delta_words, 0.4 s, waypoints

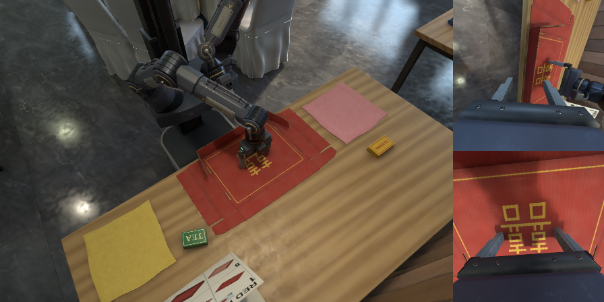R 37 904 564, 0 100 0, 83 0 56, 108. L -43 822 763, 38 74 -55, 42 -67 -61, 66. Base. Camera 1706, -7 83 55, 100 8 0

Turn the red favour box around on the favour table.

R left 1 down 13 L right 0 B500500500
